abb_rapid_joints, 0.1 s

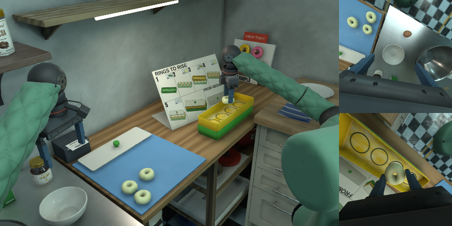R joints -23 82 49 100 87 -116 -34, 530 -788 155, 0 1 -100, -62 79 1, 52. L joints 98 23 -67 94 99 -115 75, 740 -8 296, 0 0 -100, 0 100 0, 110. Torso joints 517. Base. Camera 158 413 759, 44 -76 -48, -88 -48 -4
T_ROB_R: MoveAbsJ [-23.1,81.6,49.1,100.4,86.6,-116.2,-33.6], vmax, fine, tool0;
T_ROB_R: g_MoveTo 51.8;
T_ROB_L: MoveAbsJ [97.7,22.7,-66.7,93.7,99.3,-115.3,74.6], vmax, fine, tool0;
T_ROB_L: g_MoveTo 110.0;
Set_torso [516.6];
Set_base [0.0,0.0,0.0];

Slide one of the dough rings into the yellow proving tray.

T_ROB_R: MoveAbsJ [-24.8,81.5,51.3,96.0,84.1,-116.4,-38.9], vmax, fine, tool0;
T_ROB_R: g_MoveTo 51.7;
T_ROB_L: MoveAbsJ [97.7,22.6,-66.6,93.6,99.4,-115.4,74.5], vmax, fine, tool0;
Set_torso [515.7];
Set_base [-0.1,0.1,0.0];
